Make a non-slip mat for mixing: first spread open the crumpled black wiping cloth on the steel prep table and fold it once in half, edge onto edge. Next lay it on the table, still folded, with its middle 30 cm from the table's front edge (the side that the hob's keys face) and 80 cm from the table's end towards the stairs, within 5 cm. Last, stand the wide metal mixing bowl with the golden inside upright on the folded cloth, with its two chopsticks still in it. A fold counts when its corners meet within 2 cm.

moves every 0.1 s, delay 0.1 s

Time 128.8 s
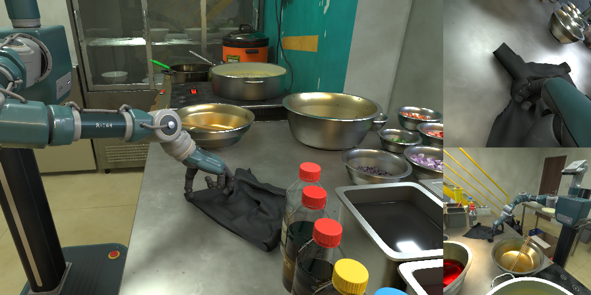C525 R489612418500600500596500528078t515499624i524595625m506589625r490540566l479539560e401542364

R495501500t499500501i500505500m500506500
R495501500t499501501i500504500m500507500
R495501500t500499500i500503499m500507499
R495501500t500497500i500503499m500508499
R496500499t500497500i500503500m500507500
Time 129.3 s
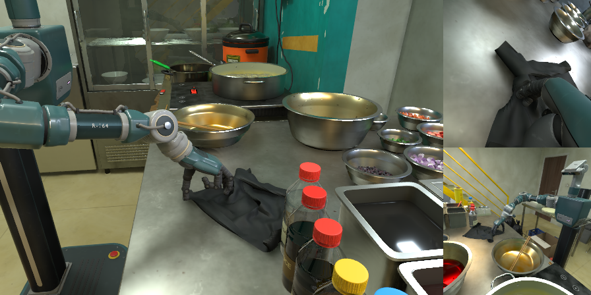C525 R487612418500600500596500528091t515496625i524603624m506600625r490540566l479539560e399542363

R496500499t500497500m500505500
R496500500t500496499i500501500m500505500
R495500501
Ri500499500
hold
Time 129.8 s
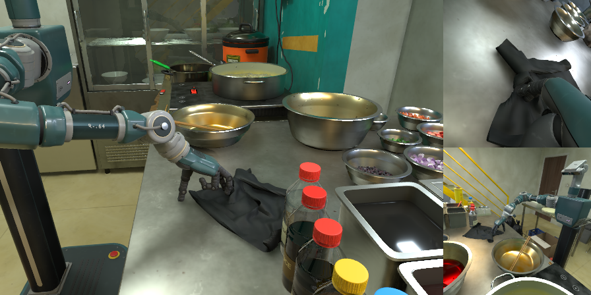C525 R485613418500600500596500528096t515490624i524607624m506608625r490540566l479539560e398542363

Ri500497501m500499501
Rm500498501
Ri500497501m500497501
R498499501499500502500i500496501m500497500
R495498501498500504500i500495501m500496500
R490498502498500505500i500495501
R485499503i499495501
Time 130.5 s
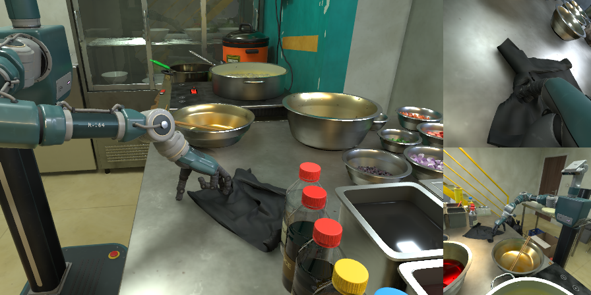C525 R484612418497600499596503528096t515490623i524602625m506604625r490540566l479539560e398542363

R481500502i499495502
R479500502i499494502
R478501503i500493502
R478501504
R479501504
